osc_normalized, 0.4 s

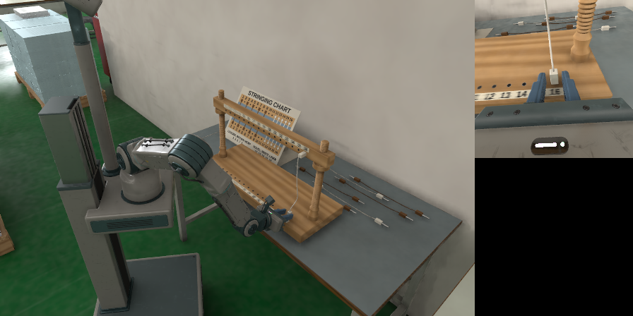R 596 -130 77, 79 50 -36, 53 -85 0, 26. Base. Camera 285 -1073 977, 11 83 -55, 99 -13 0

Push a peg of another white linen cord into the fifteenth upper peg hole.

[-0.173, 0.022, 0.060, -0.041, 0.072, 0.186, 0.53, 0.000, 0.000, 0.000]
